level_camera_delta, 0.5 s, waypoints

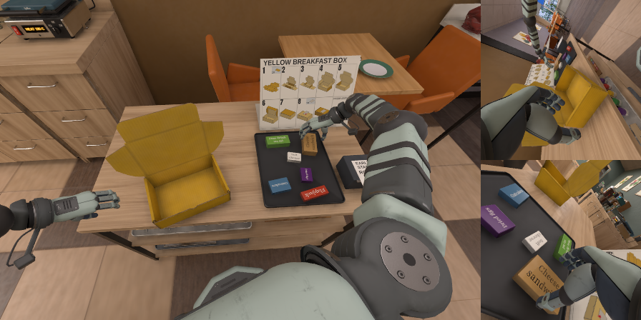R 299 621 546, 0 100 0, -99 0 14, 71, tips 13 -3 104, 18 81 105, 3 81 105, -10 82 103. L -366 516 194, 4 95 30, -89 17 -42, 48, tips 13 -9 105, 18 -69 105, 3 -70 105, -10 -70 102. Base. Head -25 55. Camera 1429, 0 82 57, 100 0 0

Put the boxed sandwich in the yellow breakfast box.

R500545502500500500499t500500500i500500500m500500500r500500500 L500500501t500500500i500500500m500500500r500500500 B500500500
